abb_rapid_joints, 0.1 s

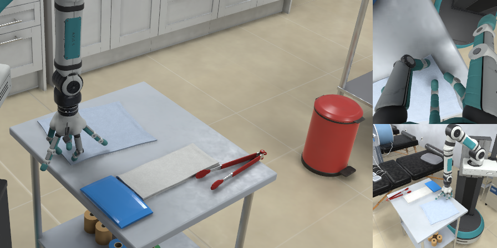R joints 55 44 137 -3 -2 -98, 233 -246 23, 0 0 -100, 69 72 0, 42, tips 0 -30 146, 110 -36 132, 17 23 146, -17 23 146, -109 -36 132. Torso joints 788. Camera -1278 -594 1179, 83 0 -55, 6 -99 9
MoveAbsJ [55.0,44.5,137.5,-3.0,-2.0,-98.0], vmax, fine, tool0;
g_MoveTo 42.3;
Set_thumb [0.0,-29.5,146.4];
Set_index [109.5,-35.8,132.2];
Set_middle [17.3,23.3,146.3];
Set_ring [-17.3,23.2,146.3];
Set_little [-109.5,-35.8,132.2];
Set_torso [788.1];

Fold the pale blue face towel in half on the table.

MoveAbsJ [54.8,45.6,137.0,-1.0,-2.6,-99.7], vmax, fine, tool0;
g_MoveTo 42.8;
Set_thumb [0.0,-29.8,146.1];
Set_index [113.0,-36.8,128.6];
Set_middle [17.6,23.5,146.4];
Set_ring [-17.6,23.5,146.4];
Set_little [-112.9,-36.8,128.7];
